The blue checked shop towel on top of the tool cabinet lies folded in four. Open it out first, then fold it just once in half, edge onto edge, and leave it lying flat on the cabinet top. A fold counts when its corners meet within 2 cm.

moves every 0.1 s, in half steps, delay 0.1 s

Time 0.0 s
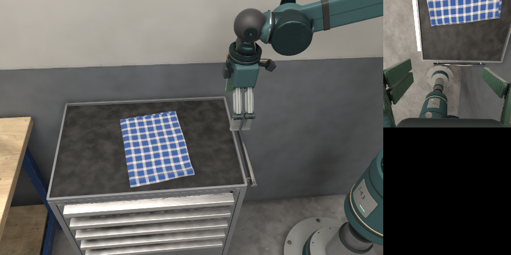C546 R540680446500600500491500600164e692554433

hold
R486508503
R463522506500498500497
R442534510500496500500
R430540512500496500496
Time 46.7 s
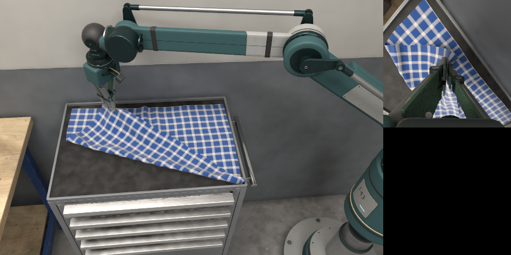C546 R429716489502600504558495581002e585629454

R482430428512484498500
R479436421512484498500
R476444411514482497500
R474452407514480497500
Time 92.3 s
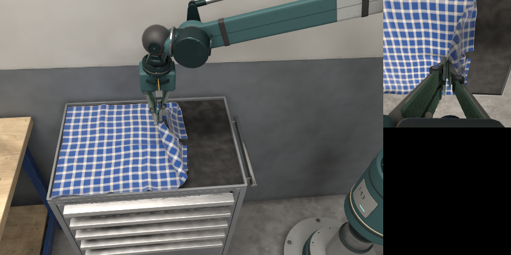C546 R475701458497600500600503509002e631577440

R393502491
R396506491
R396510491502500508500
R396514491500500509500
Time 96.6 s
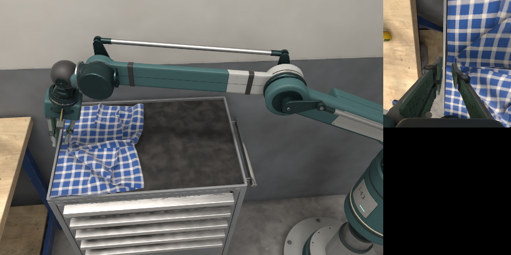C546 R392722451472596501596528510023e573653440

R545470504503466494512
R553486506505454493500
R561492504507446492518
R565498504508444489500
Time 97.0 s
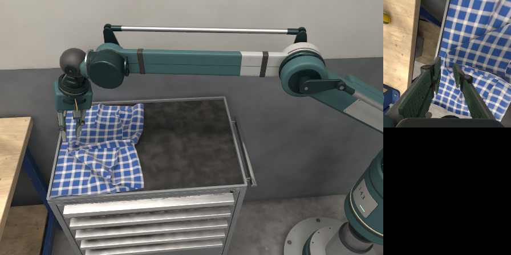C546 R404716452476597497588523542041e583630441

R569500507507446487506
R569500507507446487500
R569498507507446487507
R568498505507444487500
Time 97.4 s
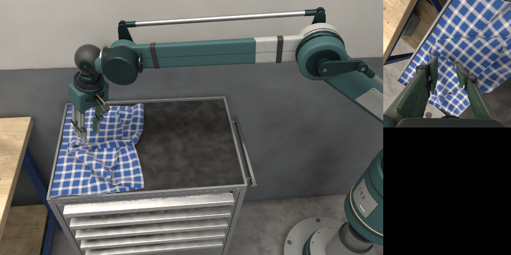C546 R420716453484598495564515575055e591617442

R569500507509444486506
R567500508509446486500
R566500506507446487506
R566500506507446487500
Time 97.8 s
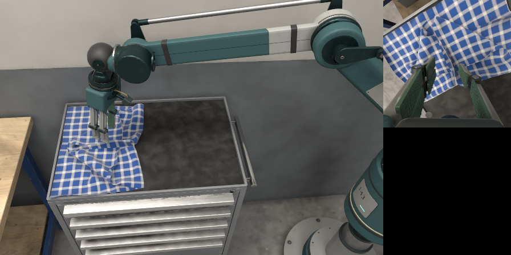C546 R433716454491599496533507594065e597610442

R565500504510448488505
R556498504508454489500
R545498504506464490500
R524502503503480492500
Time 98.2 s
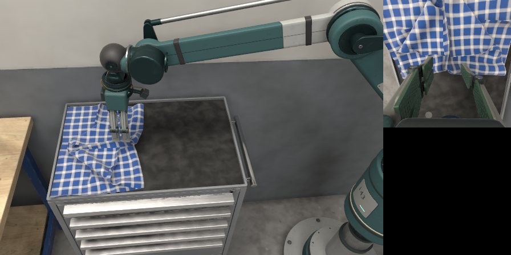C546 R447715455497600499497501600072e604601441

hold
R496502502500498496500
hold
R500500500
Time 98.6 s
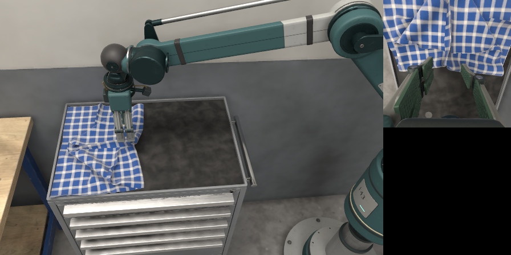C546 R449716456500600500490500600072e604601441

R500504500500502500503
R500522500
R500544500502500499508
R500558500
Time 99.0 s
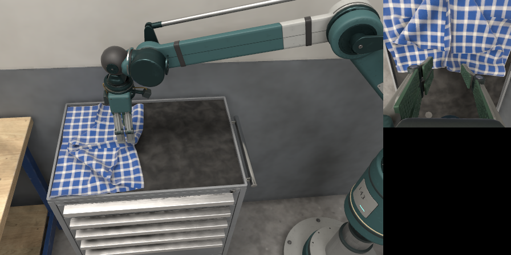C546 R449721456500600500491500600080e603602441

R500562500
R499556503
R498548501
R500538500
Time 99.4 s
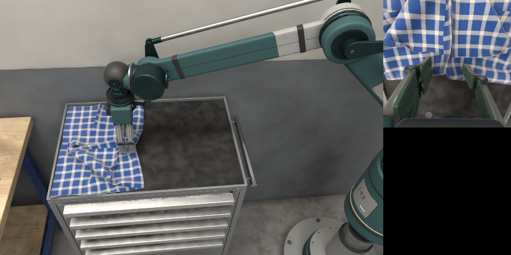C546 R448732456500600501491499600080e600605441

R502528499
R500512500
hold
R500504500
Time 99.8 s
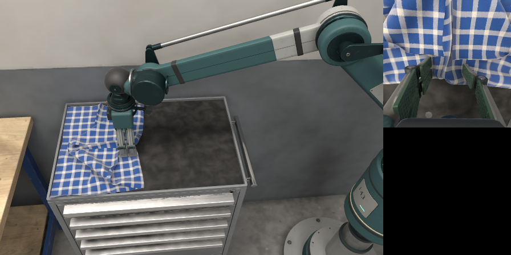C546 R449737456500600500491500600080e599607441

hold
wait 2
R497504499500500500500
R497506499500500500511
R497508499
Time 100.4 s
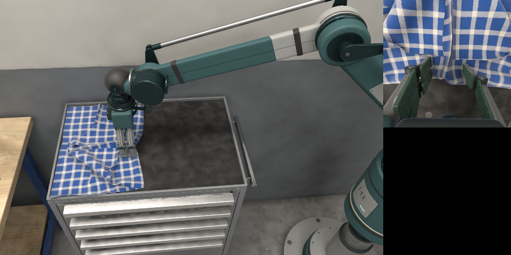C546 R449737456500600500491500600080e598608442

R500508500501500502523
R503508501
R505508502500500500523
R511504503
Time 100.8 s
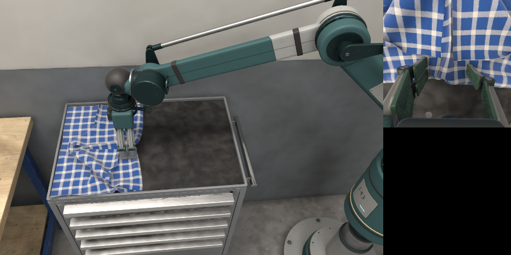C546 R449738456500600500491500600108e599607442

R518504504
R529504503
R538504503
R552504504
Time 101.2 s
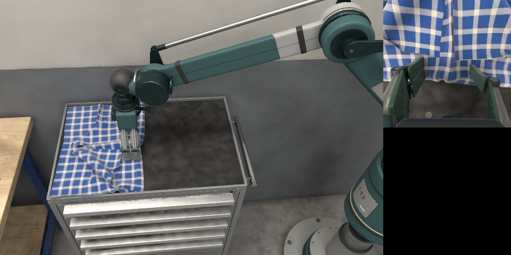C546 R454738457500600499491501600114e603603442

R562504506
R566504506502500499497
R566504506501500497509
R569504507
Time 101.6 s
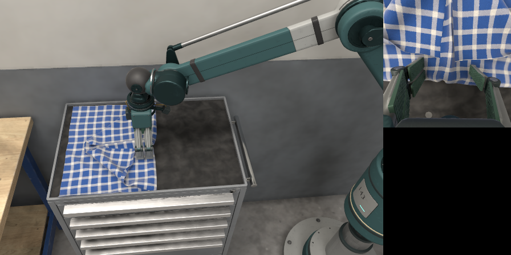C546 R467738458499600500491500600114e612593442

R570504508
R572504507
R567504508
R562504506
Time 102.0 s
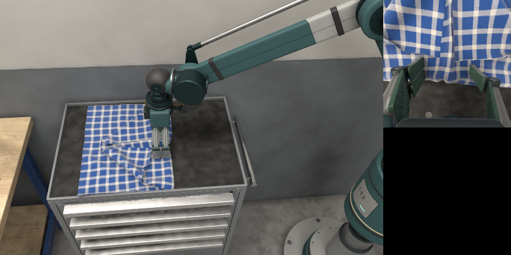C546 R480738459499600499491501600114e619587442

R556504504
R545504504
R533504503501500497490
R517504502
